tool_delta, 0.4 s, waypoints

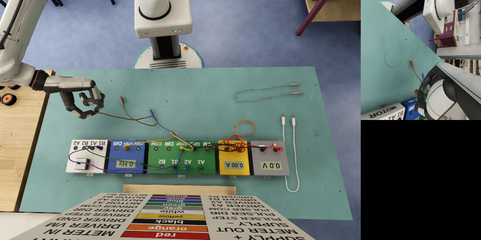R -352 648 246, 30 75 -59, 67 27 69, 0, tips 24 54 155, 26 78 157, 9 64 89, -14 61 80, -31 59 72. Base. Camera 774, -4 95 32, 100 5 0

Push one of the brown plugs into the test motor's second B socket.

R511443500520469540500t502511494i502489494m500500500r500500500l500499501 B500500500
